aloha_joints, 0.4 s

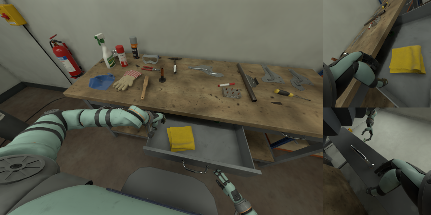R joints -35 21 -4 93 -54 56 31, 223 -244 30, 61 42 -67, 55 39 74, 46, tips 12 10 104, 18 68 106, 3 69 105. L joints 42 53 -61 130 51 -76 78, 374 93 191, 0 -9 -100, -87 50 -4, 40, tips 13 -13 104, 18 -66 105, 4 -66 105. Torso joints 325. Base. Head 12 48. Camera 93 16 703, 62 14 -78, 21 -98 -1
[0.735, 0.932, -1.063, 2.267, 0.893, -1.327, 1.354, 0.50, 0.013, -0.013, 0.104, 0.018, -0.066, 0.105, 0.004, -0.066, 0.105, -0.611, 0.370, -0.078, 1.625, -0.945, 0.976, 0.539, 0.57, 0.012, 0.010, 0.104, 0.018, 0.068, 0.106, 0.003, 0.069, 0.105, 0.325, 0.000, 0.000, 0.000, 0.211, 0.839]

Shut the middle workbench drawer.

[0.735, 0.932, -1.063, 2.264, 0.894, -1.325, 1.352, 0.49, 0.013, -0.013, 0.104, 0.018, -0.066, 0.105, 0.004, -0.066, 0.105, -0.565, 0.373, -0.082, 1.606, -0.939, 0.959, 0.564, 0.57, 0.012, 0.010, 0.104, 0.018, 0.068, 0.106, 0.003, 0.069, 0.105, 0.325, 0.000, 0.000, 0.000, 0.213, 0.838]
